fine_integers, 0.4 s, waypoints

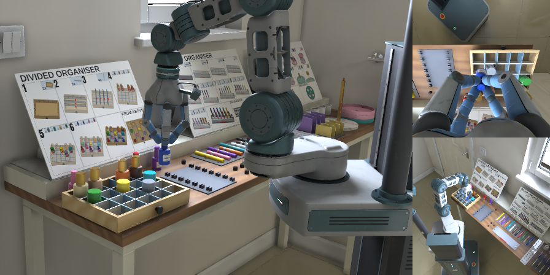R 436 -130 181, 1 -1 -100, 100 -2 1, 11, tips 0 -14 157, 15 0 157, 0 16 157, -15 0 157. Base. Camera 512 1222 589, -13 -95 -29, -99 12 5
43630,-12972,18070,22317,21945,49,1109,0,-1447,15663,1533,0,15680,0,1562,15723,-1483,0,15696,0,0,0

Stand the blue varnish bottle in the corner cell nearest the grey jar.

41059,-11678,14683,22376,22002,-40,0,0,-437,15093,-178,0,14743,0,-214,14745,180,0,14753,-8,-2,5
